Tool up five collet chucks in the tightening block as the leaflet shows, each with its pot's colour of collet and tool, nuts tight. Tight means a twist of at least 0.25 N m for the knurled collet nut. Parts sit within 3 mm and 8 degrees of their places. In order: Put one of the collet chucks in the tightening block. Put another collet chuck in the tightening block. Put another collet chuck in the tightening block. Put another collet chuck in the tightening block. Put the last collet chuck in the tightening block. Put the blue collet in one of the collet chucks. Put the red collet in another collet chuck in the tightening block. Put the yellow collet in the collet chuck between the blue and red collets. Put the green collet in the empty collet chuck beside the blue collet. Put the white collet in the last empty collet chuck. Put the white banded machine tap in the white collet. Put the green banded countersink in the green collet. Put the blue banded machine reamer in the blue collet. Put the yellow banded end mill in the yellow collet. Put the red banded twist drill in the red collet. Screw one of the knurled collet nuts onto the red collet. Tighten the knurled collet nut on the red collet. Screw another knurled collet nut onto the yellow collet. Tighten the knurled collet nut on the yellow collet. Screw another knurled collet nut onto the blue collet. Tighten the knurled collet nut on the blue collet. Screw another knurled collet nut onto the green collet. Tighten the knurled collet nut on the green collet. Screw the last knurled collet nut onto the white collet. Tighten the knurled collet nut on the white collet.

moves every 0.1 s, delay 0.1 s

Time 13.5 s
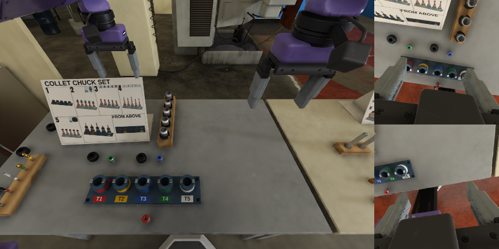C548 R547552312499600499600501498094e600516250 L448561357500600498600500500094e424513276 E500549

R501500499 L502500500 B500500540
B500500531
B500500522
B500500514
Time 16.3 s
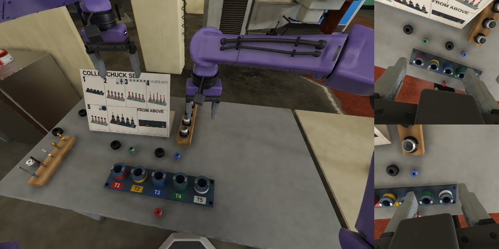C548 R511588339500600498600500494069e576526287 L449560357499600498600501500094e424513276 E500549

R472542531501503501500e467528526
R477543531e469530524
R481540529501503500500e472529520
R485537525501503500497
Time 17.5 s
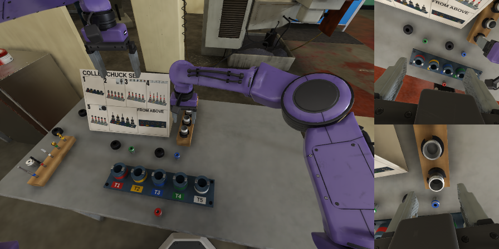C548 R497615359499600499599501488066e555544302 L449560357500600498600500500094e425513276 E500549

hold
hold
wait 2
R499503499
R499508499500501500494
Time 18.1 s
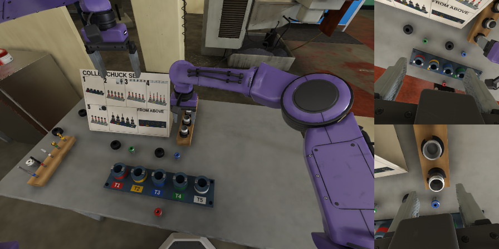C548 R497615359499600499599501488062e555544302 L449560357500600498600500500094e424513276 E500549

R499516498
R499522498500501500497
R499526498
R499528498
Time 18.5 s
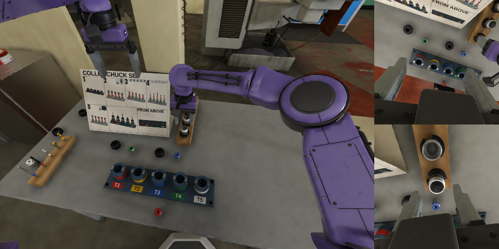C548 R497618359499600499599501487053e555545302 L449560357500600498600500500094e425513276 E500549

R499526499e501512505
R499523499501500501497e501512504
R500518499e502510504
R501514499
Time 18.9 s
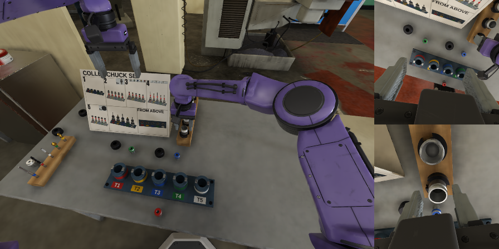C548 R496627358499600499599501487050e555549304 L449561357500600498600500500094e425513276 E500549

R501507500500500500500
hold
hold
hold
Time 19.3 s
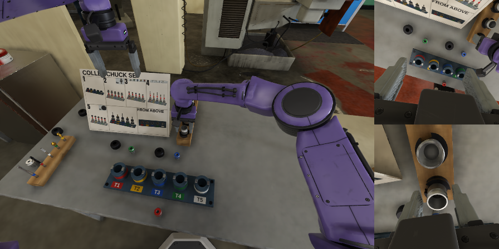C548 R497630358499600499599501487050e555550304 L449560357500600498600500500094e425513276 E500549

hold
R500500500500500500460
R500500500500500500460
R500500500500500500460
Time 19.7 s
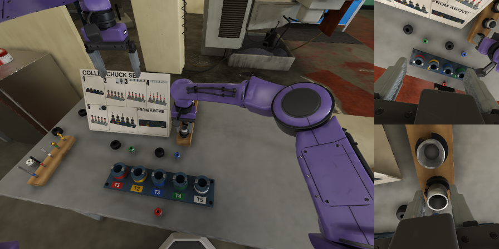C548 R497630358499600499599501487029e555550304 L449560357500600498600500500094e425513276 E500549

R500500500500500500490
R500500500500500500490
R500500500500500500490
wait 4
R500497500
R500493500
R500485500
R500476500
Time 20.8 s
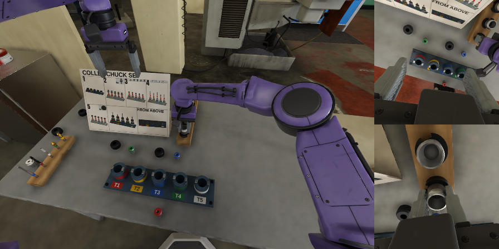C548 R497629358499600499599501487029e555550304 L449560357500600498600500500094e425513276 E500549

R500467499
R500459499
R500454498e503481493
R500452496500499500500e505480492
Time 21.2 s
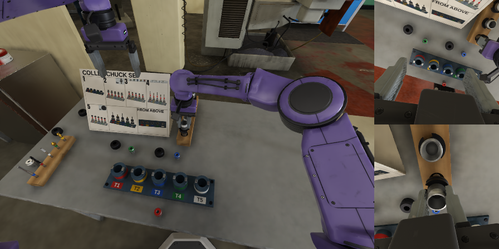C548 R497620358499600499599501487029e555546302 L449560357500600498600500500094e425513276 E500549

R504459485500497500500e513477490
R509469472500495500500e522474488
R513481459500493500500e531474485
R516490452500491500500e535476484
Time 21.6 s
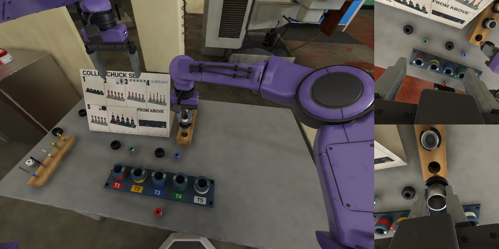C548 R498608353499600499599501490029e559540299 L449561357500600498600500500094e425513276 E500549

R517495448500490500500e535479484
R517497448500490500500e533481483
R516498447500490500500e531483483
R516498446499491500500e530485482
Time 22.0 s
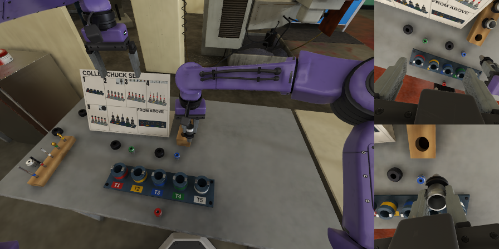C548 R503607338499600500600501500029e569532294 L449560357500600498600500500094e424513276 E500549

R516499446499491499500e529488482
R517499446499491499500
R516499448500490500500
R516498449500490500500
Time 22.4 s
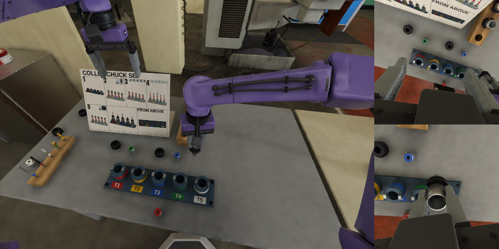C548 R507607322499600499600501510029e578528289 L449560357500600498600500499094e424513276 E500549

R514499453500491500500e523493484
R513501457499492500500
R511505464499494500500
R510509470499495500500
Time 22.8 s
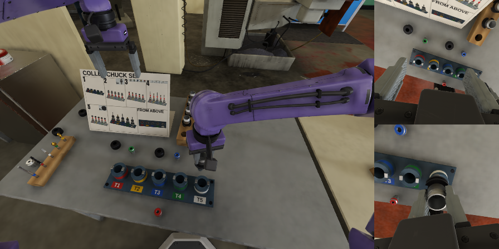C548 R511607308499600499598501519029e586526283 L449560357500600498600500500094e424513277 E500549

R506513480
R503515488
R501513495
R500510498
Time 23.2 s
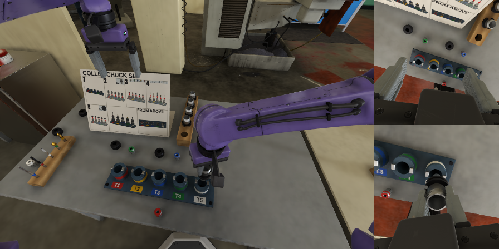C548 R513611302499600499597501522029e588526282 L449561357500600498600500500094e424513276 E500549

R500505499
R500502499
hold
hold
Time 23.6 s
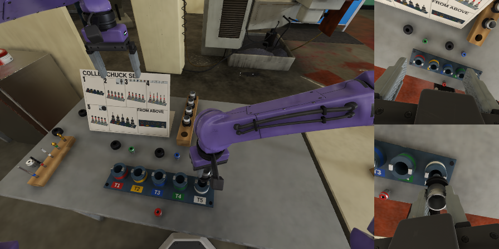C548 R513613301499600499597501522029e587526282 L449561357500600498600500500094e424513276 E500549

hold
R500503500e499504503
R499508499e497505506
R498515499e495506508
R498520498e492506510
R499522499501500500500e492507510
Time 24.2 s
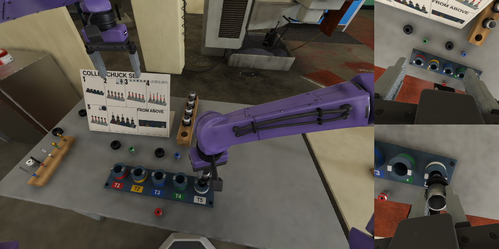C548 R513616301499600499597501523029e587527284 L449561357500600498600500500094e424513276 E500549

R500522499e493508509
R500518500
R500514500500500500500
R500508500
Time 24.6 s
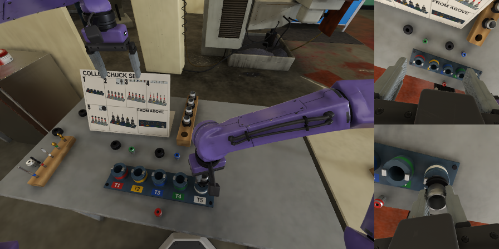C548 R513623301499600499597501523029e585530287 L449561357500600498600500500094e424513276 E500549

hold
hold
hold
hold
R500500499
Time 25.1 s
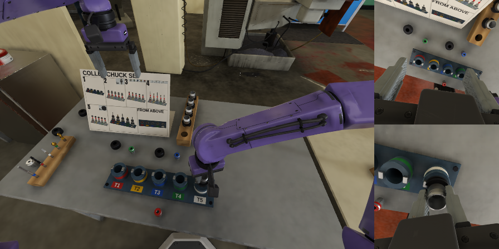C548 R513625301499600499597501522029e584530288 L449560357500600498600500500094e424513276 E500549

R500502499
R500504499
R500504500
R500504500
R500504500
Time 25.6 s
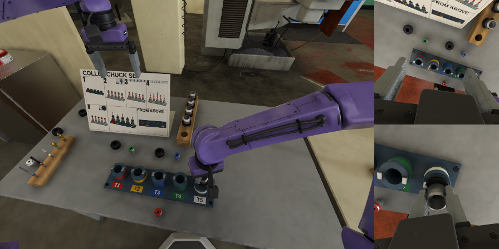C548 R513626301499600499597501522029e584531288 L449560357500600498600500500094e424513276 E500549

R500505500
R500505500
R500506501
R500505501
